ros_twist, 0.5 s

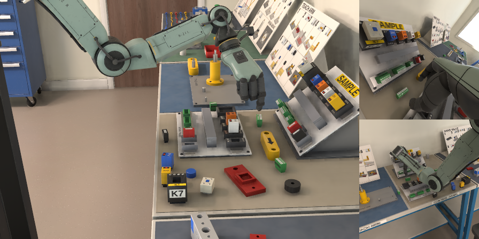R 678 157 81, 13 7 -99, 47 -88 0, 38, tips 20 17 148, 20 95 150, 8 52 89, -13 48 80. Base. Camera 604 -1085 595, -11 90 -42, 99 11 -3

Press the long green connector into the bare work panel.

twist: {linear: {x: 0.040, y: 0.036, z: -0.067}, angular: {x: 0.02, y: -0.10, z: -0.82}}
gripper: {position: 0.038}
thumb: {thumb_x: 0.000, thumb_y: 0.000, thumb_z: 0.000}
index: {index_x: 0.000, index_y: 0.000, index_z: 0.000}
middle: {middle_x: 0.000, middle_y: 0.000, middle_z: 0.000}
ring: {ring_x: 0.000, ring_y: 0.000, ring_z: 0.000}
cmd_vel: {linear: {x: 0.000, y: 0.000}, angular: {z: 0.000}}
